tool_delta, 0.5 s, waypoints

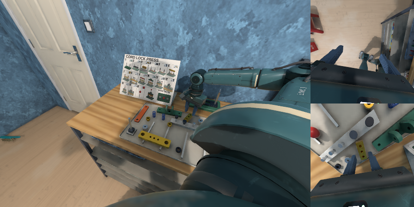R 197 431 476, 0 100 0, -71 0 71, 36. L -448 280 -38, -14 98 11, 62 0 79, 110. Base. Head -42 38. Camera 1317, 0 62 79, 100 0 0

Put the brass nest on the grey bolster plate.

R504501538500500497500 L500500500500501499500 B500500500 E500500
